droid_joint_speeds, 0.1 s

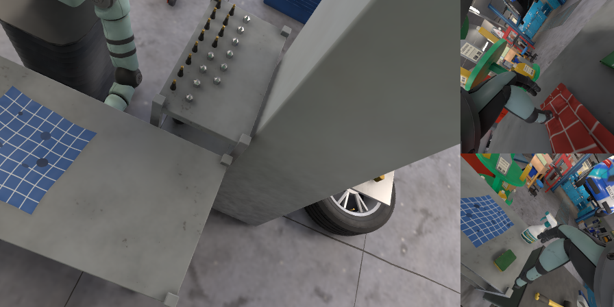R joints 165 47 -88 95 -103 111 -135, 405 23 1200, 0 0 -100, 100 0 0, 81, tips 13 -10 103, 18 89 104, 3 90 105. L joints 25 22 5 86 28 -52 18, 610 355 607, 25 7 -97, -97 -3 -25, 44, tips 13 -11 104, 17 -68 105, 4 -68 105. Torso joints 130. Camera 775 656 1765, -43 11 -90, -33 90 27

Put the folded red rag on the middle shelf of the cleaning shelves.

[0.02, 0.00, 0.01, 0.01, 0.00, 0.01, 0.01, 0.00, 0.000, 0.000, 0.000, 0.000, 0.000, 0.000, 0.000, 0.000, 0.000, -0.82, 0.00, 0.10, 0.98, 0.04, 0.00, 0.05, 0.45, 0.000, 0.000, 0.000, 0.000, 0.000, 0.000, 0.000, 0.000, 0.000, 0.000]
